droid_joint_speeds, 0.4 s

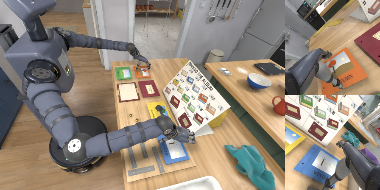R joints 61 60 -53 72 69 -60 8, 647 -468 88, 0 1 -100, 100 0 0, 96, tips 15 -36 106, 21 130 107, 4 130 108, -13 131 104, -30 124 85. L joints 56 41 -56 93 40 -73 44, 637 223 48, 0 0 -100, -100 -1 0, 96, tips 15 12 123, 21 -106 124, 4 -106 125, -13 -107 122, -28 -104 102. Torso joints 630. Base. Camera 369 -740 725, 21 68 -71, 97 -22 7

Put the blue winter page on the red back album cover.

[-0.13, -0.08, -0.02, -0.10, -0.04, 0.17, -0.01, 0.00, 0.000, 0.000, 0.000, 0.000, 0.000, 0.000, 0.000, 0.000, 0.000, 0.000, 0.000, 0.000, 0.000, 0.000, 0.000, 0.00, 0.00, 0.00, -0.01, 0.00, 0.00, 0.00, 0.00, 0.000, 0.000, 0.000, 0.000, 0.000, 0.000, 0.000, 0.000, 0.000, 0.000, 0.000, 0.000, 0.000, 0.000, 0.000, 0.000, 0.000, 0.000, 0.000]
